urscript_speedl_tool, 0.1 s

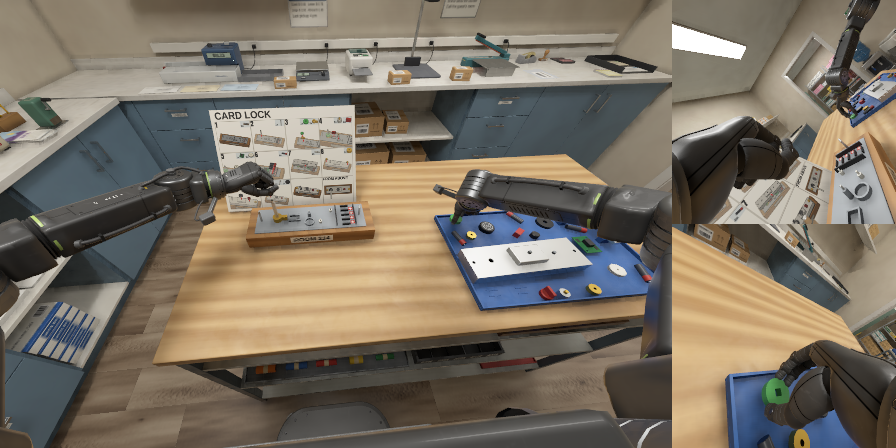R 364 511 485, 0 100 0, 64 0 77, 28, tips 13 18 104, 20 58 105, 5 58 105, -8 34 49, -18 34 43. L -153 376 452, 59 73 34, -67 68 -30, 0, tips 29 -54 85, 17 -35 54, 4 -34 54, -8 -32 49, -19 -32 46. Base. Head -5 48. Camera 547, 0 75 67, 100 0 0

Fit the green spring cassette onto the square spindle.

speedl(in_tool([0.012, -0.007, -0.060, 0.00, 0.00, 0.00]), a=5) # right
rq_move(213) # right
set_thumb([0.000, 0.000, 0.000]) # right
set_index([0.000, 0.000, 0.000]) # right
set_middle([0.000, 0.000, 0.000]) # right
set_ring([0.000, 0.000, 0.000]) # right
set_little([0.000, 0.000, 0.000]) # right
speedl(in_tool([0.000, 0.000, 0.000, 0.00, 0.00, 0.00]), a=5) # left
rq_move(255) # left
set_thumb([0.000, 0.000, 0.000]) # left
set_index([0.000, 0.000, 0.000]) # left
set_middle([0.000, 0.000, 0.000]) # left
set_ring([0.000, 0.000, 0.000]) # left
set_little([0.000, 0.000, 0.000]) # left
set_base([0.000, 0.000, 0.00])
set_head([0.00, 0.00])
